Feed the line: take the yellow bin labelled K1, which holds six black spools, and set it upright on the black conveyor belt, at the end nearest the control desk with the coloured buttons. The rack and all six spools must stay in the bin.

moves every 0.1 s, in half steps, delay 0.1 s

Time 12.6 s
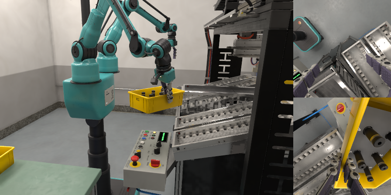C515 R533568498519593533437486577006e459444521 L557544717500600499557500582116e474442663

R602472601504524499500
R600472602504524499500
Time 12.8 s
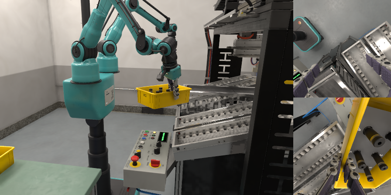C515 R542566507521593531443486581006e461443525 L557544717500600499557500582116e474442663

R598474605503524501500
R596478609503524501500
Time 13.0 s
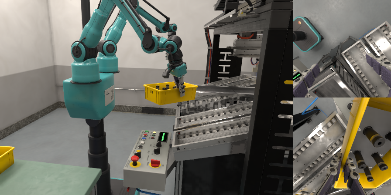C515 R550565515523593530449486585006e463443529 L557544717500600499557500582116e474442663

R595480612503524501500
R594482613504524499500
